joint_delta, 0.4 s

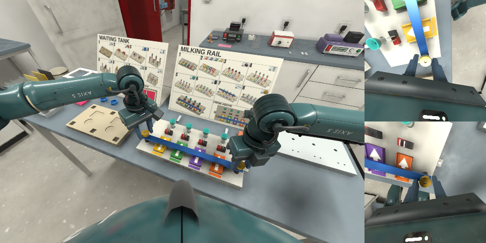R joints 77 54 -83 134 -98 93 72, 316 -177 78, 0 0 -100, 14 -99 0, 34. L joints 85 38 -89 104 -94 89 -72, 444 135 78, 0 0 -100, -67 75 0, 34. Torso joints 403. Base. Head 0 45. Camera 110 0 473, 70 0 -71, 0 -100 0

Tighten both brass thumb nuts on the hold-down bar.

R519500478499503489015500 L487497516498491514987500 B500500500
